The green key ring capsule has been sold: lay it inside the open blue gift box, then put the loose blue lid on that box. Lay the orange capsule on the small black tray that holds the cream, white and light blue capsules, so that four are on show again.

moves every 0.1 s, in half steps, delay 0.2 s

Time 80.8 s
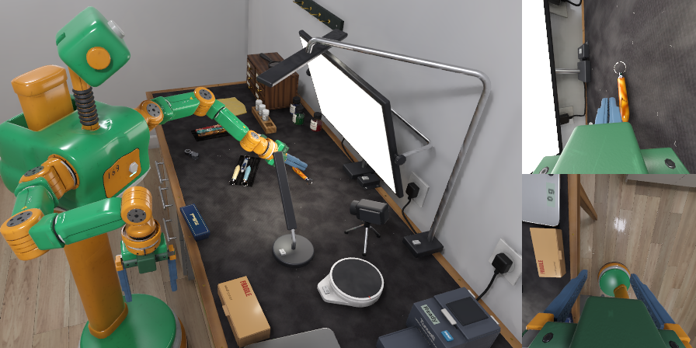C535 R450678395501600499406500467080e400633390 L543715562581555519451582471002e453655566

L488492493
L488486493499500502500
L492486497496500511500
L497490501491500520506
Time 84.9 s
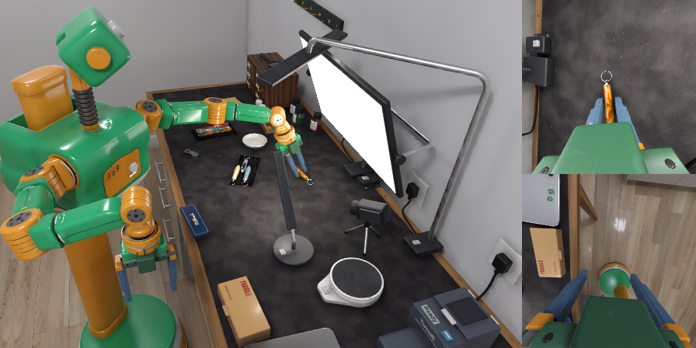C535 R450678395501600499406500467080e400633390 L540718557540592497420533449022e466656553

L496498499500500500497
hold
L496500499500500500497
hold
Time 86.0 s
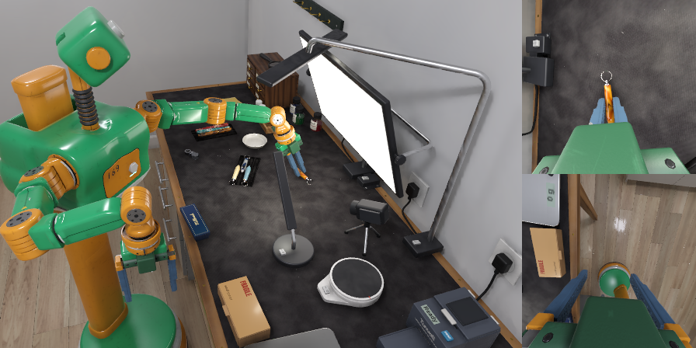C535 R450678395501600499406500467080e400633390 L540717557539592497421533449014e466656553

L463444508495462502500
L462456510492452504500
L467470509490444505500
L471484510490440505500
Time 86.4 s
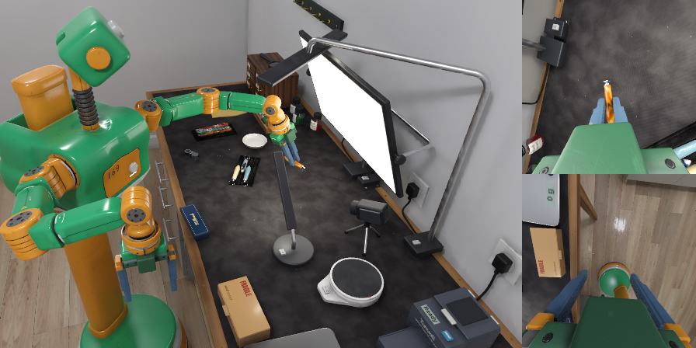C535 R449678395501600499406500467080e400633390 L533706558538592505436530429014e460651560

L472496511490438503500
L472500511492438504500
L472500511492440504500
L473500509491440501500
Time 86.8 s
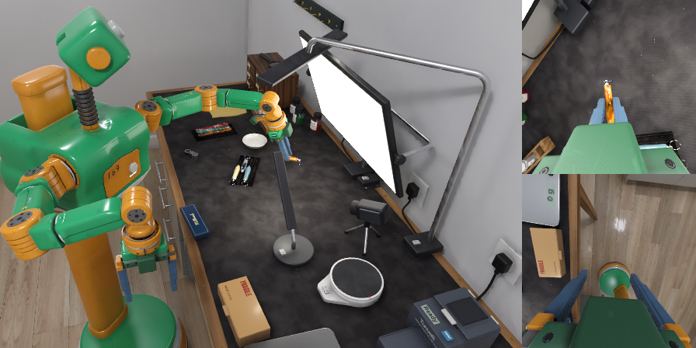C535 R450678395501600499406500466080e400633390 L527704561531594515474523406014e459650562

L473500509492440499500
L472500511492440499500
L472502511490442498500
L472502511491440497500
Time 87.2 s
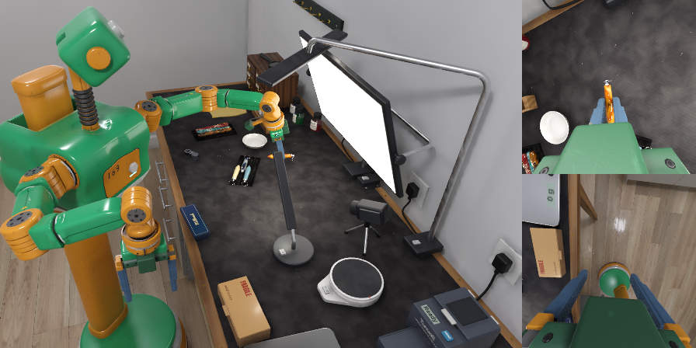C535 R450678395501600499406500467080e400633390 L522704563522595521518517403014e459650562

L472500511492440497500
L475500510492442497500
L473502509493440495500
L468502512493440495500
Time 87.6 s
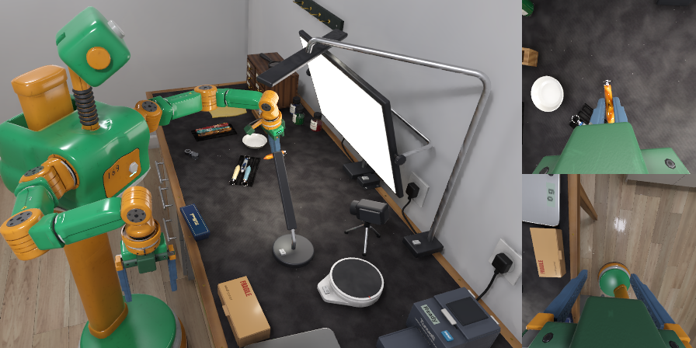C535 R450678395501600499406500467080e400633390 L517704566514596523559511420014e458650562

L463502514494440493500
L453504519496442494500
L443504522496444494500
L451504518496456494500
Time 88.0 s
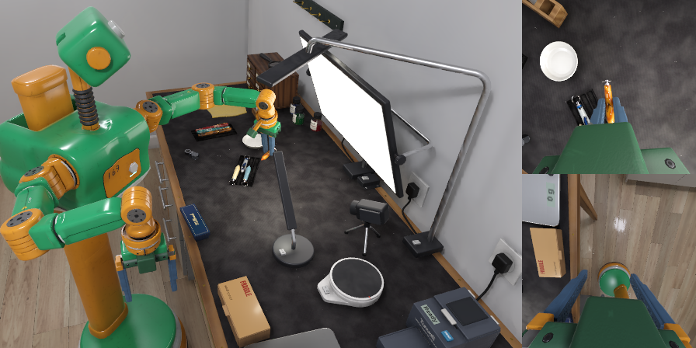C535 R450678395501600499406500467080e400633390 L510705569508597524589504455014e456650565

L464504512497470497500
L478502507498482499500
L490500503
hold
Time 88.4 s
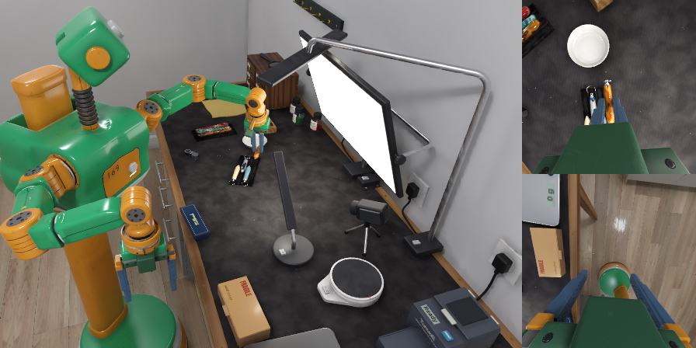C535 R450678395501600499406500467080e400633390 L501706573504597523598500483014e449646570

L496500499
hold
L496498499
hold
hold
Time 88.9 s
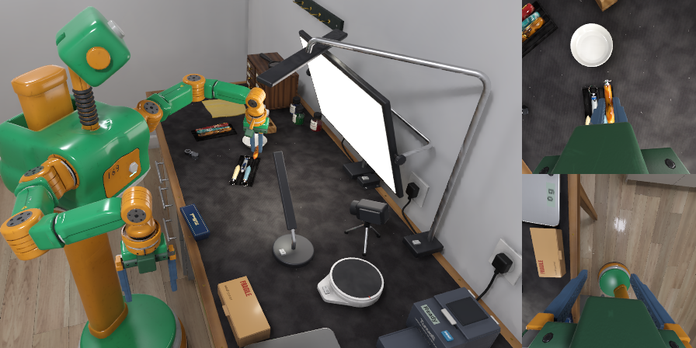C535 R450678395501600499406500466080e400633390 L500706573503597523599500484014e448645570

hold
L499518502
L500536504503498499500
L498534495
L495524483
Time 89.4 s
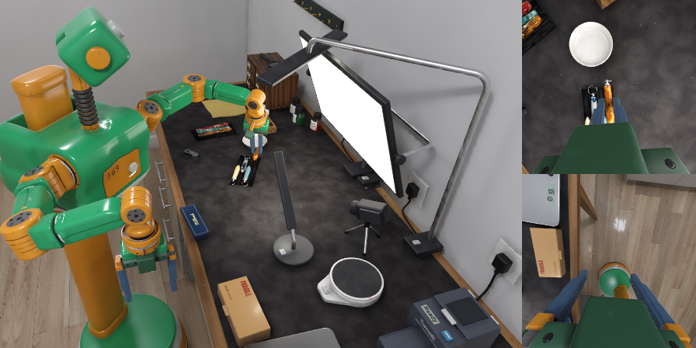C535 R450678395501600499406500466080e400633390 L500709573503597523599500484014e448646570

L495516479
L496510482
L495506490
hold
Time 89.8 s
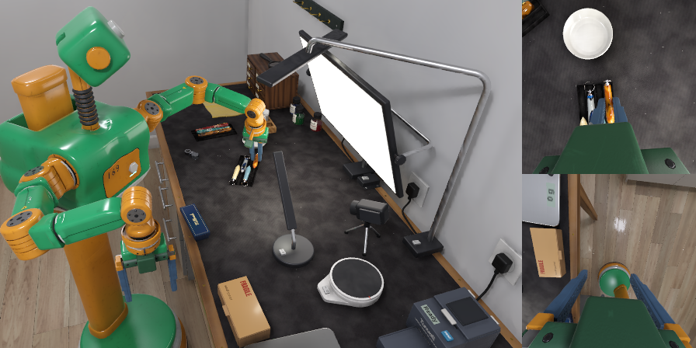C535 R450678395501600499406500466080e400633390 L500714570504597524599500485014e449647570

hold
L498498499
hold
hold
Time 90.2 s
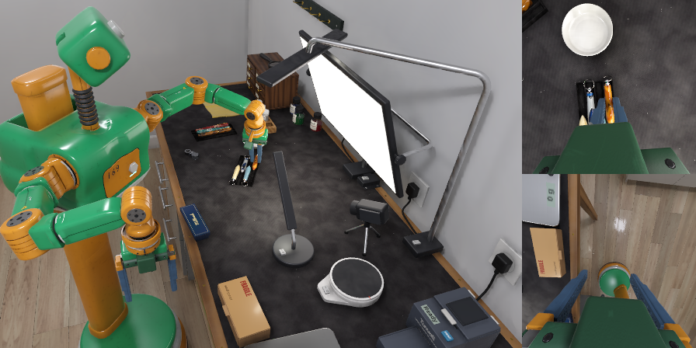C535 R450678395501600499406500466080e400633390 L500715569504597524599500485014e449647570

hold
hold
L498502495500502500500
L499504491
L498506493
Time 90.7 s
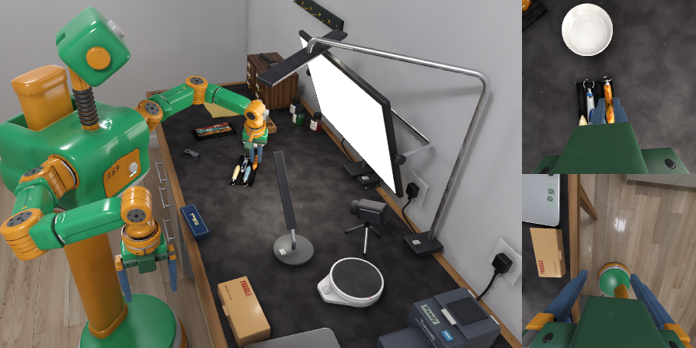C535 R450678395501600499406500467080e400633390 L500715569504597524599500485014e449647569

L496508494498500499500
L498510495
L497510497
L497510497
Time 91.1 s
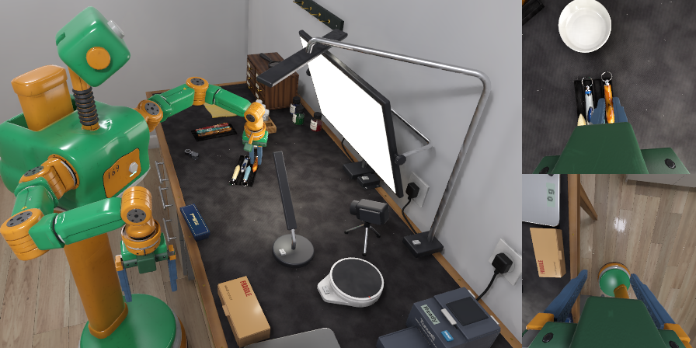C535 R450678395501600499406500467080e400633390 L500716568504597523599500484014e450648569

L498498499
hold
hold
hold
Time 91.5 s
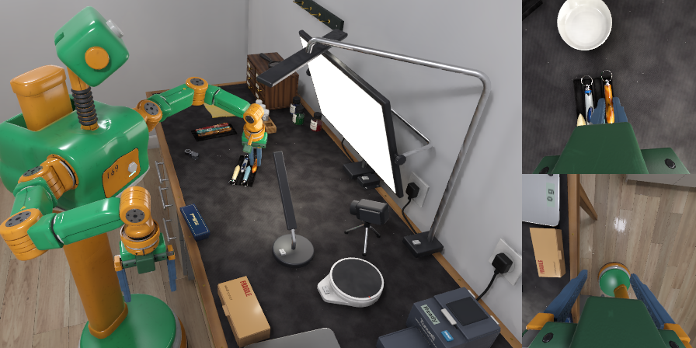C535 R449678395501600499406500467080e401633390 L500717568504597523599500484014e450648569

hold
hold
L498498499500500500508
hold
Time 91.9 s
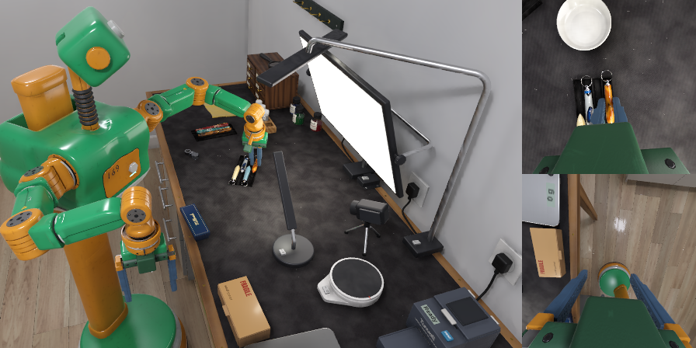C535 R450678395501600499406500467080e400633390 L500717568504597523599500484014e450648569

hold
hold
L498492499
L498476499
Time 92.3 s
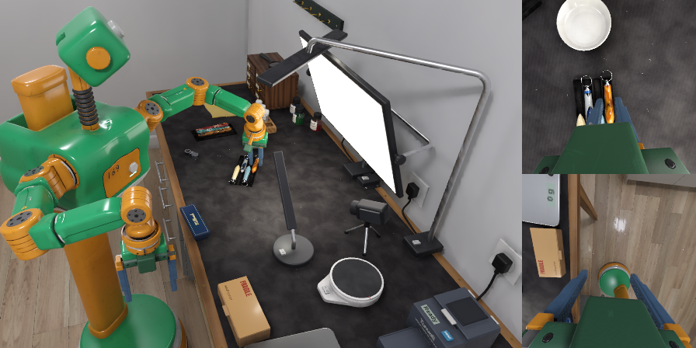C535 R450678395501600499406500467080e400633390 L500717568504597523599500484022e450648569

L489460496501500498510
L471452485
L458450476500500500521
L449452471
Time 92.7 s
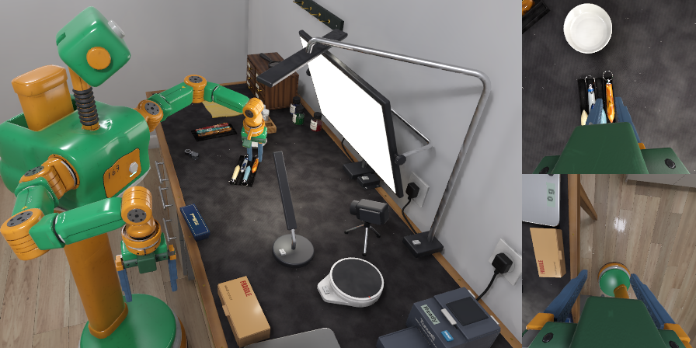C535 R450678395501600499406500466080e400633390 L498711567505597523599499484032e448646570

L450458473499500502505
L461470479
L475482487
hold
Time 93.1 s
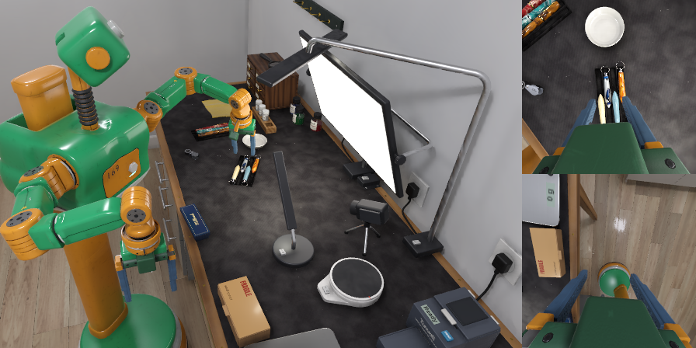C535 R450678395501600499406500467080e401633390 L489701561505597524599499483050e442641573

hold
hold
hold
hold
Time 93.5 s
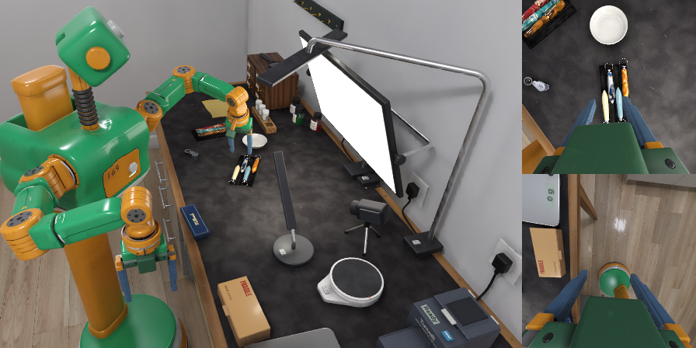C535 R450678395501600499406500466080e401633390 L487700560504597523599500484050e441640573

hold
hold
hold
hold
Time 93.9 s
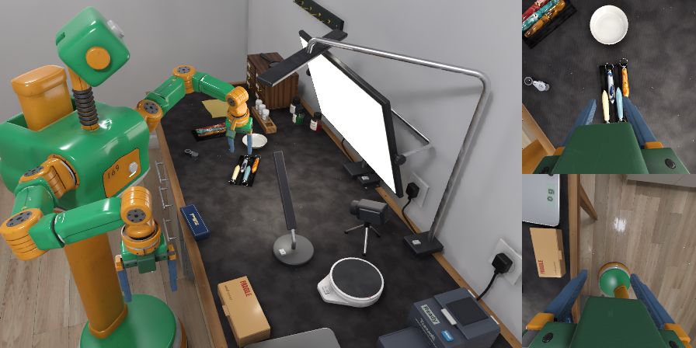C535 R450678395501600499406500466080e400633390 L487700560504597523599500484050e441640573

hold
hold
hold
